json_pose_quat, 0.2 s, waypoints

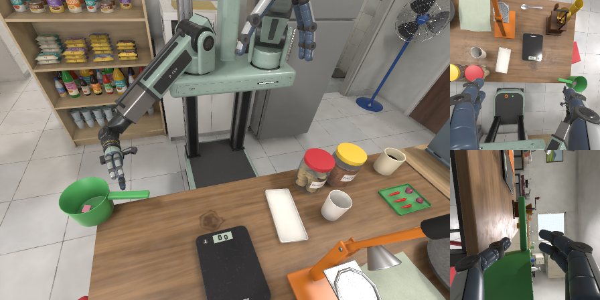R 485 -511 92, 98 21 0, 1 0 100, 45, tips 0 -31 145, 12 30 147, -12 30 147. L 594 -104 534, 21 -10 -97, -1 -99 10, 126, tips 0 75 145, 12 -74 147, -12 -74 147. Camera 997 -337 691, -67 24 -70, 28 96 7
{"right": {"position": [0.485, -0.511, 0.092], "rotation": [0.442, 0.447, 0.550, 0.550], "gripper": 0.045, "thumb": [0.000, -0.031, 0.145], "index": [0.012, 0.030, 0.147], "middle": [-0.012, 0.030, 0.147]}, "left": {"position": [0.594, -0.104, 0.534], "rotation": [0.053, 0.993, 0.000, 0.105], "gripper": 0.126, "thumb": [0.000, 0.075, 0.145], "index": [0.012, -0.074, 0.147], "middle": [-0.012, -0.074, 0.147]}}

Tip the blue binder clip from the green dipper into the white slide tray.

{"right": {"position": [0.515, -0.504, 0.087], "rotation": [0.444, 0.442, 0.553, 0.549], "thumb": [0.000, -0.032, 0.146], "index": [0.012, 0.031, 0.146], "middle": [-0.012, 0.030, 0.146]}}
